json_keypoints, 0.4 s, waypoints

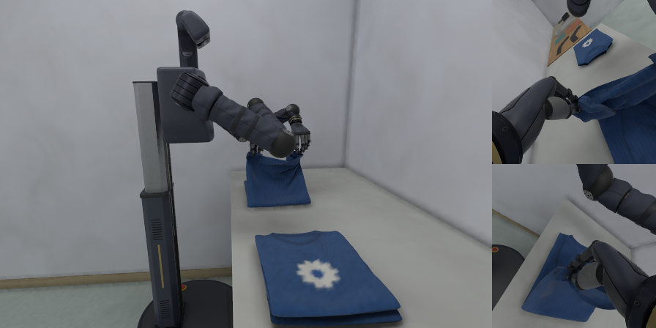R 313 82 225, -2 -14 -99, 17 98 -14, 0, tips 15 35 124, 22 50 126, 5 51 127, -12 47 122, -27 49 109. L 523 69 225, 1 -14 -99, -4 99 -14, 0, tips 16 -43 125, 22 -56 127, 1 -51 126, -13 -47 122, -28 -49 109. Base. Camera 142 -1089 447, 11 97 -23, 99 -12 -2
{"right": {"points": [315.4, 98.4, 343.3, 311.0, 71.8, 226.0, 314.3, 91.3, 223.1], "thumb": [15.0, 35.3, 124.3], "index": [21.6, 50.0, 125.5], "middle": [5.3, 50.6, 126.9], "ring": [-12.3, 47.3, 122.0], "little": [-27.4, 48.7, 109.3]}, "left": {"points": [522.0, 85.6, 344.3, 522.3, 78.9, 224.1, 523.2, 59.1, 226.9], "thumb": [15.9, -42.7, 125.4], "index": [22.0, -55.7, 127.1], "middle": [1.3, -50.6, 125.7], "ring": [-12.7, -47.0, 121.9], "little": [-27.9, -49.3, 109.3]}, "base": [0.0, 0.0, 0.000]}

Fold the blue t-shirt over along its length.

{"right": {"points": [319.7, 158.4, 298.9, 313.9, 122.6, 184.1, 317.1, 141.8, 179.6], "thumb": [20.2, 73.8, 104.7], "index": [18.6, 27.9, 114.4], "middle": [5.0, 36.7, 119.1], "ring": [-12.2, 47.9, 121.9]}, "left": {"points": [523.6, 145.9, 299.2, 524.8, 129.2, 179.9, 525.7, 109.7, 184.3], "thumb": [20.0, -82.4, 103.0], "index": [18.8, -30.0, 115.0], "middle": [4.6, -40.2, 119.4], "ring": [-12.7, -47.7, 121.7], "little": [-27.8, -49.6, 109.2]}}
